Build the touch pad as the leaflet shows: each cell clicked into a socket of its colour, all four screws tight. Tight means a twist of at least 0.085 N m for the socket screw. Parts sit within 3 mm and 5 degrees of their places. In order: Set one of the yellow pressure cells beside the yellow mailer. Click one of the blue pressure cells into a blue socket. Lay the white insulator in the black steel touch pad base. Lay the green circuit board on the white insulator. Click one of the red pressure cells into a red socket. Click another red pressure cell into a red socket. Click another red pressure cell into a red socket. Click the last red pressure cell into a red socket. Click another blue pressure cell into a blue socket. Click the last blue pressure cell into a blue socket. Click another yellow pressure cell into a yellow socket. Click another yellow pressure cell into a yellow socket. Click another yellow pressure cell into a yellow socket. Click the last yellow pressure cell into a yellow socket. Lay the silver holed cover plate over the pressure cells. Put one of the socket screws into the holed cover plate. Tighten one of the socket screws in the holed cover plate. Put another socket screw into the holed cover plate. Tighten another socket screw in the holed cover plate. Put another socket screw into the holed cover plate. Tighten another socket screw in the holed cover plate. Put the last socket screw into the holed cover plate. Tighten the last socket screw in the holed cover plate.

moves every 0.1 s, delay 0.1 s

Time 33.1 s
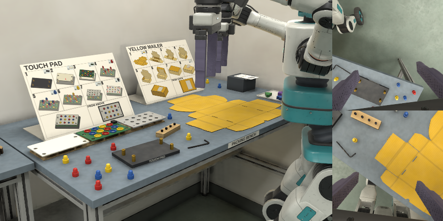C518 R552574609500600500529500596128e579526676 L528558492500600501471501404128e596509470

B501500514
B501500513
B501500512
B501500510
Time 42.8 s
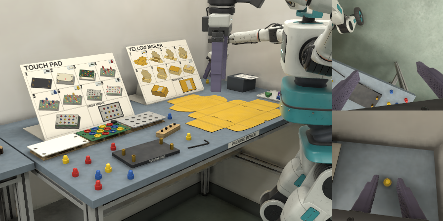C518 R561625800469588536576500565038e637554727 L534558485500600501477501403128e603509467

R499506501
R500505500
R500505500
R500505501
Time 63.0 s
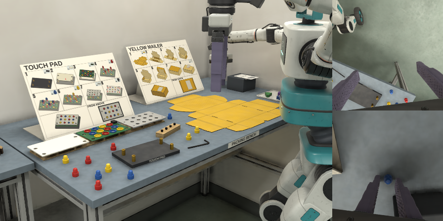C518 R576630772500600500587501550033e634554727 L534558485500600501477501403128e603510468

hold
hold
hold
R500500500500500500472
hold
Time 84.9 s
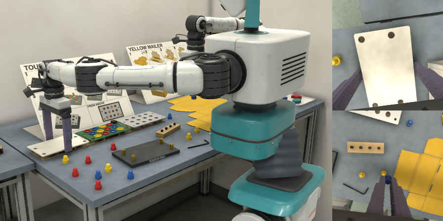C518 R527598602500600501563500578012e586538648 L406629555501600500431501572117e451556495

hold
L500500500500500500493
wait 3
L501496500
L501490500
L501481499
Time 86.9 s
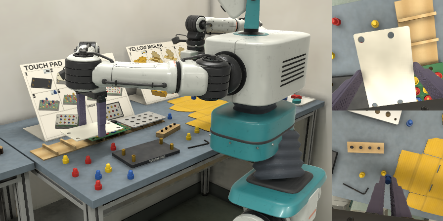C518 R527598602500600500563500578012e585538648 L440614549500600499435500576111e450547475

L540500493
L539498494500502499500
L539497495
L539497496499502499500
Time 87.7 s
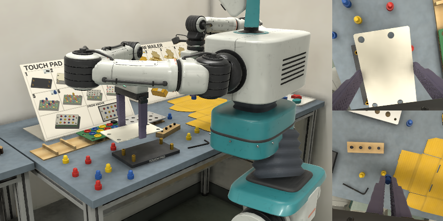C518 R527598602500600501563500578012e586538648 L472614545500600499438501578111e450547474

L516519495
L510516496
L505511498
L502505499
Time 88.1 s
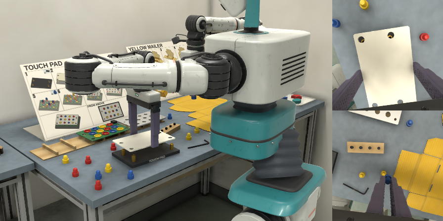C518 R527598602500600501563500578012e586538648 L481621543501600499439501580111e449550476

L501501500
hold
hold
L500501501
L500502501
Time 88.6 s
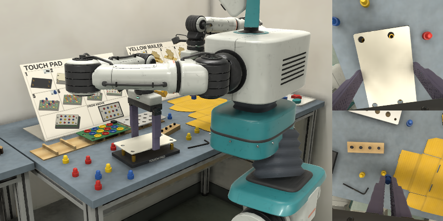C518 R527598602500600501563500578012e585538648 L481622543501600499439501580111e449551476

L501504501
L501505502
L501504502
L501503501
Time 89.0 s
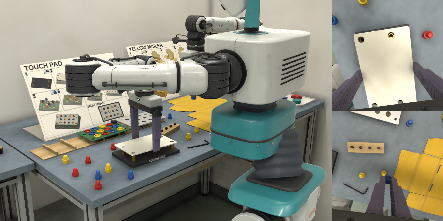C518 R527598602500600501563500578012e586538648 L482624543501600499439501580111e449552477

hold
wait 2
L500500500
L500501500
L500502500
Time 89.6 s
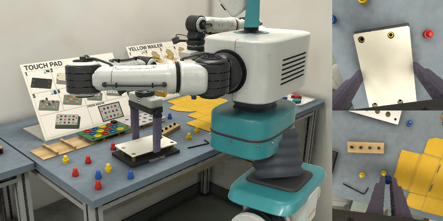C518 R527598602500600501563500578012e586538648 L482625543501600499439501580111e449552477

L499502501
L499502501
L500502500
L500502500
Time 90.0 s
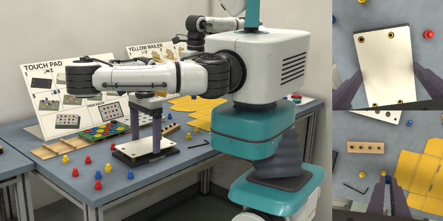C518 R527598602500600501563500578012e586538648 L482626544501600499439501579111e449553477

L500503500
hold
L500502500
L500502500
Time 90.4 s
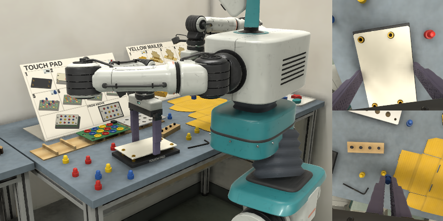C518 R527598602500600501563500578012e586538648 L482627544501600499439501579111e449553477

L500503500
L500503501
L500502501
L500502501
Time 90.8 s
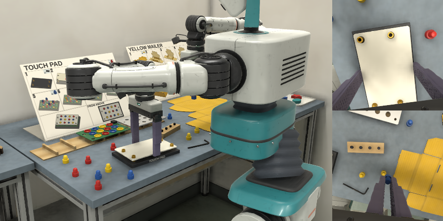C518 R527598602500600501563500578012e586538648 L482628544501600499439501579111e449554477

L500503501
L500502501
L500502501
L500503501
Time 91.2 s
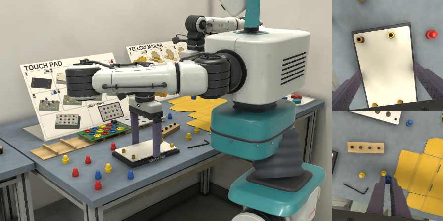C518 R527598602500600501563500578012e585538648 L482629544501600499439501579111e449554478

L500503501
L500500500500500500500
hold
hold
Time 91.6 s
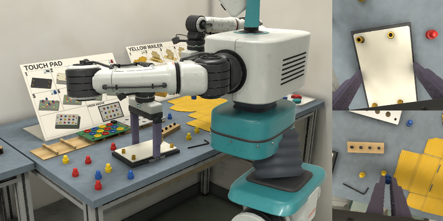C518 R527598602500600501563500578012e586538648 L482629544500600499439501579111e449554477

hold
hold
hold
L500500500500500500515
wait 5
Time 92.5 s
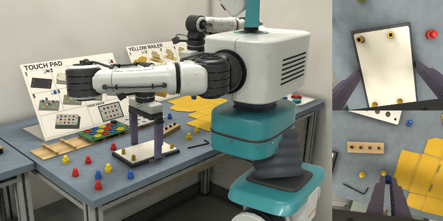C518 R527598602500600501563500578012e586538648 L482629544500600499439501579126e449554477

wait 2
L500495500
L500488500
L500479499
L498473500
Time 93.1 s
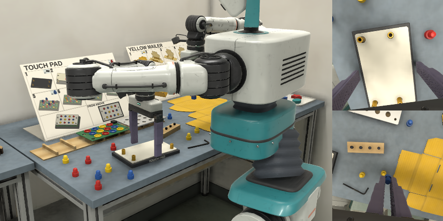C518 R527598602500600501563500578012e586538648 L482626544500600499439501579126e449552477

L493472506
L488476512500499500500
L480486521500498500500
L472495527500498500500
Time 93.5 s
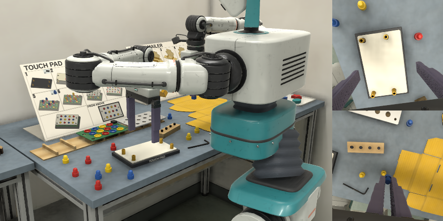C518 R527598602500600501563500578012e586538648 L479615546500600500439501579126e449548478

L468499530500498500500
L467499531500497500500e501497521
L468499532
L469500532500498501500
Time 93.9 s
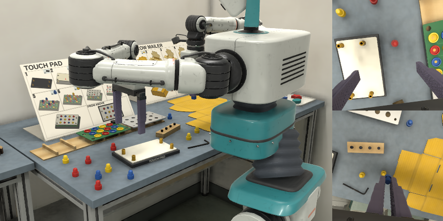C518 R527598602500600501563500578012e585537648 L464613561501600499435502576126e450547489

L469501532500497501500
L469500532501497501500
L470500531501498501500
L470502530501498501500
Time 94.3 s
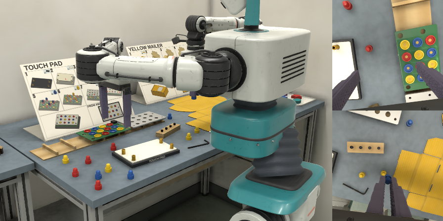C518 R527598602500600501563500578012e585537648 L451613574502600498433502574126e453548502

L474506526501498501500
L479510522
L485510515
L491508509
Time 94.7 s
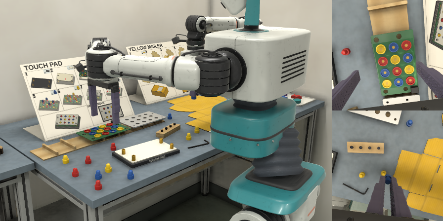C518 R527598602500600501563500578012e585537648 L440616585502600499431502572126e457550513

L495505504
hold
hold
hold
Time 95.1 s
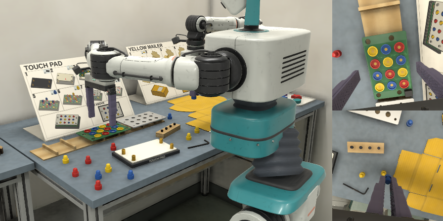C518 R527598602500600501563500578012e586537648 L439618586501600499431501573126e457551514

hold
L500501500
L500503501
L501505502
L501505502
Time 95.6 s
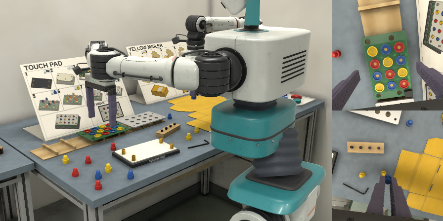C518 R527598602500600501563500578012e586537648 L439619587501600499431501572126e458552515

L501505501500499501500
L501506501
L501506501
L501506501
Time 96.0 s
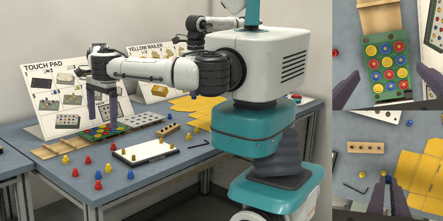C518 R527598602500600501563500578012e586537648 L439621587500600499430500572126e458553515

L501506501
L501506501
L500506501
L500506501
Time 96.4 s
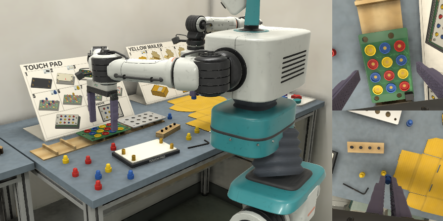C518 R527598602500600501563500578012e586537648 L440623588500600499430501572126e458554515

L500505500
L500505500
L500506500
L500506500
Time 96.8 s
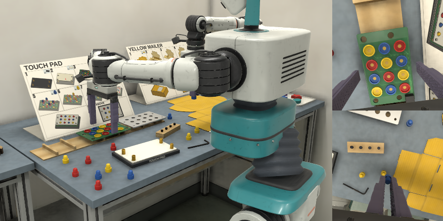C518 R527598602500600501563500578012e586537648 L439626588500600499430501572126e458555516

L500506500
L500505500
L500504500
L500503500
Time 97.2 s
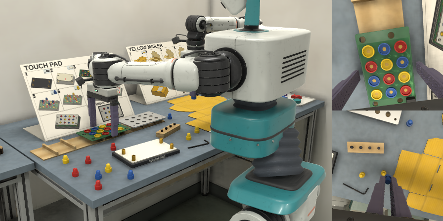C518 R527598602500600501563500578012e586537648 L439629588500600499430501572126e458557516

hold
hold
L500500500500500500493
hold
hold
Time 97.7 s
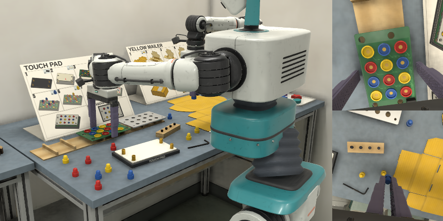C518 R527598602500600501563500578012e586537648 L439629588500600499430500572126e458557516

L500500500500500500493
hold
L501500500500500500493
hold
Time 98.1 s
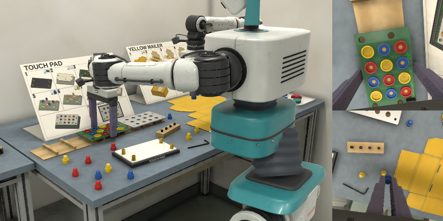C518 R527598602500600501563500578012e586537648 L439629588500600499430500572112e458557516

L500500500
hold
L500500500500500500493
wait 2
L500496500
L500491500
L501482500
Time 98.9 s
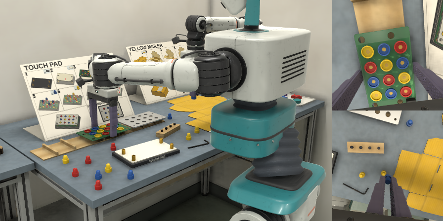C518 R527598602500600501563500578012e586537648 L440629588500600499430501572112e458557516

L502476498
L505474494
L510476489500501499500e493486486
L516483483
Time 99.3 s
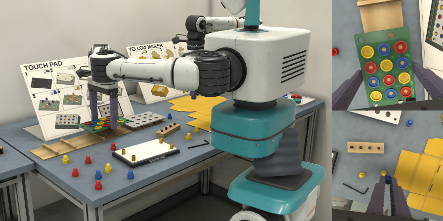C518 R527598602500600500563500578012e586537648 L441618586500600500431500572112e456551512

L521491478500502500500
L524497475
L525498474499502499500
L526500473499502498500e493499477
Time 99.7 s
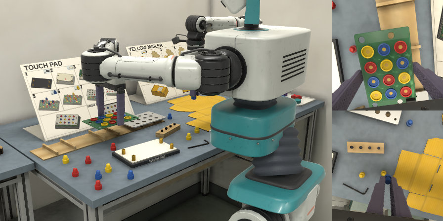C518 R527598602500600500563500578012e586537648 L449615578499600500432499574112e453550503

L526500473499502499500
L525500473500503499500
L525499473
L526499473499502499500
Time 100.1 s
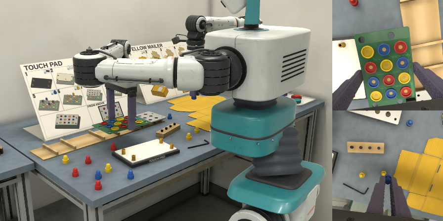C518 R527598602500600500563500578012e586537648 L462615564500600500435500576112e450550489

L527499473499502499500
Re501500500 L527499474499502499500e499497483
L526500475499502499500
L523505478500502499500
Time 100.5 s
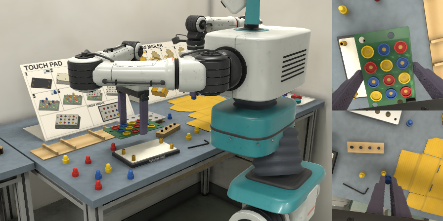C518 R527598602500600500563500578012e586537648 L473614553500600500438500578112e449550482

L518512481500502500500
L514517485
L510519490
L506516494499500499500
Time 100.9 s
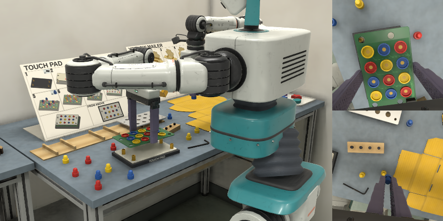C518 R527598602500600500563500578012e586537648 L481620545500600500439500579112e449553478

L503510496
L501505498
hold
hold
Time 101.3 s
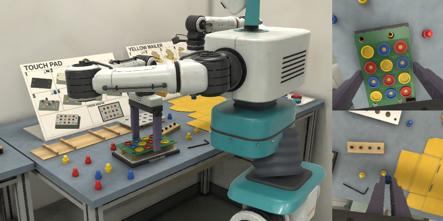C518 R527598602500600501563500578012e586537648 L482624544501600499439501579112e449555477

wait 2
L499500500
L499501500
L500502499
L500502499
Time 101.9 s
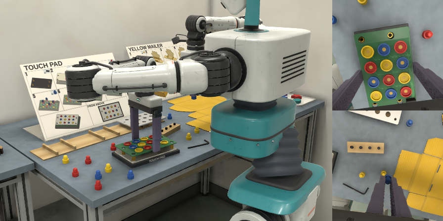C518 R527598602500600501563500578012e586537648 L482625544501600499439501579112e449555477

L500502499
L499502500
L500502500
L500502500
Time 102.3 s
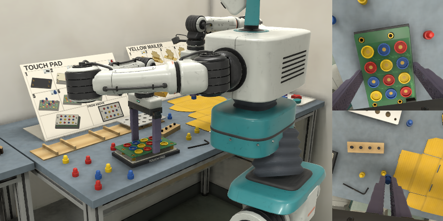C518 R527598602500600501563500578012e586537648 L481626543501600499439501579112e450555477

L500502500
L500502500
L500502500
L500503500
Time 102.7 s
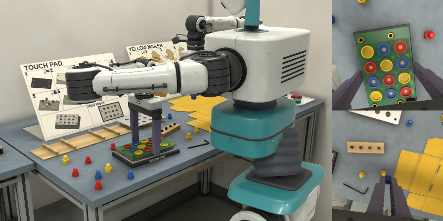C518 R527598602500600501563500578012e586537648 L481627543501600499439501579112e450556477

L500503500
L500502500
L500502500
L500503500
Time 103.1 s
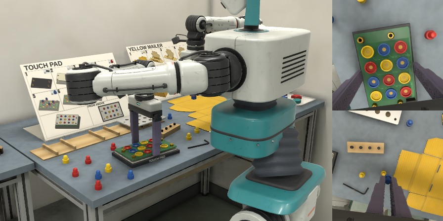C518 R527598602500600501563500578012e586537648 L481628543501600499439501579112e450557477

L500503500
L499502500
L500503500
L500500500500500500500
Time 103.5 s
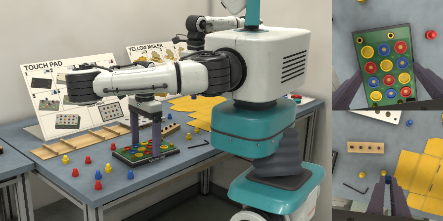C518 R527598602500600501563500578012e586537648 L481628543500600500439501579112e450557476

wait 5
L500500500500500500514
L500500500500500500513
hold
hold
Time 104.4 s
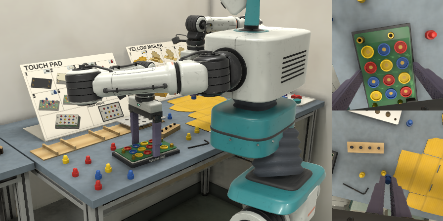C518 R527598602500600501563500578012e586537648 L481628543500600500439500579112e450557476

hold
hold
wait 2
L500497500
L500492500
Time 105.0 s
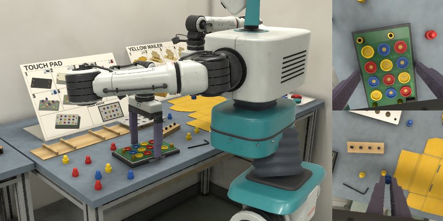C518 R527598602500600501563500578012e586537648 L481628543500600500439501579125e450557476

L499484500
L498479500499500499493
L492479502
L485483505
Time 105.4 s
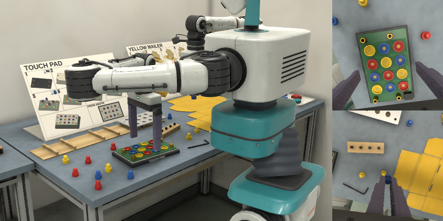C518 R527598602500600501563500578012e586537648 L480620544501600499439501579121e449553476

L478490508500500500493
L472495510500500500493
L469497511500500500493
L469498512500500501493
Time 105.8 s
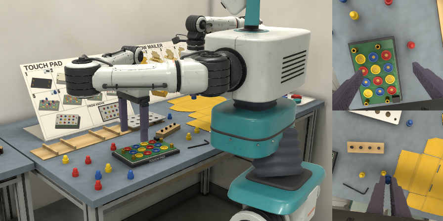C518 R527598602500600501563500578012e586537648 L468617548502600499439502579107e449552476

L470500512500500501493
L471503511501500501493
L476508508501500501493e500500504
L482512506500500500493
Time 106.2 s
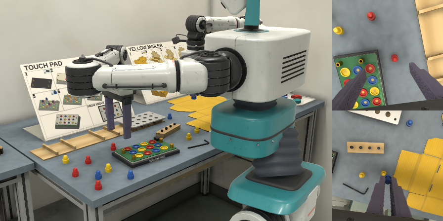C518 R527598602500600501563500578012e586537648 L456618552501600499439502580093e449552478

L489511504500500500493
L494508502500500501493
L498504501501500501493
L500501501501500500493
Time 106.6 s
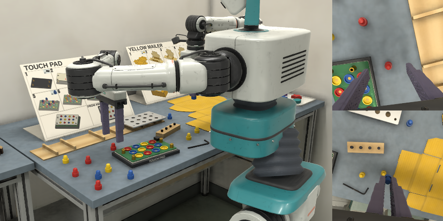C518 R527598602500600501563500578012e586537648 L453622554501600499440501580079e449554479

L500500500500500500493
L500500500500500500493
L500500500500500500493
L500500500500500500493
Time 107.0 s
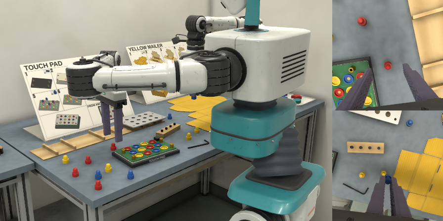C518 R527598602500600500563500578012e586537648 L453622554501600499440501580065e449554479

L500500500500500500493
L500500500500500500493
L500500500500500500493
L500500500500500500493
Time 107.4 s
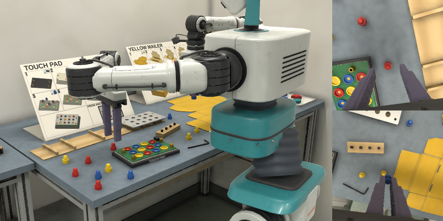C518 R527598602500600501563500578012e586537648 L453622554501600499440501580051e449554479

L500500500500500500493
L500500500500500500493
L500500500500500500493
L500500500500500500494
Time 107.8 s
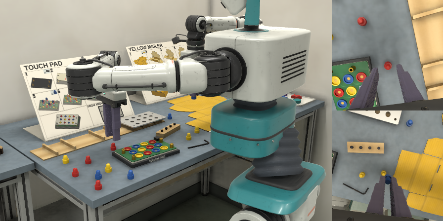C518 R527598602500600501563500578012e586537648 L453622554501600499440501580037e449554479

hold
L500501500
L500503500500500500497
L500506500
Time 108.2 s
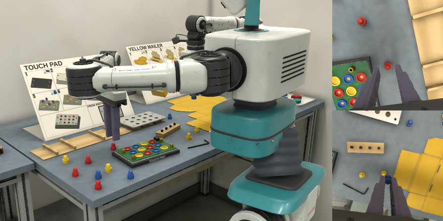C518 R527598602500600501563500578012e586537648 L453622554501600499440501580032e449554479

L500508500500500501497
L499510500
L499511500
L499510500
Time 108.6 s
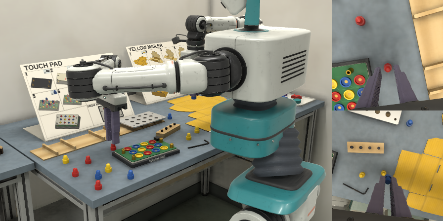C518 R527598602500600501563500578012e586537648 L453627554501600499440501580029e449556479

L500508500
L500506500
L500504500500499500503
hold
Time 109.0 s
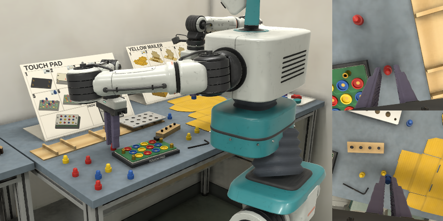C518 R527598602500600501563500578012e586537648 L453629554501600499439501579029e450557480

hold
L500500500500500500495
hold
hold
L500500500500500500505
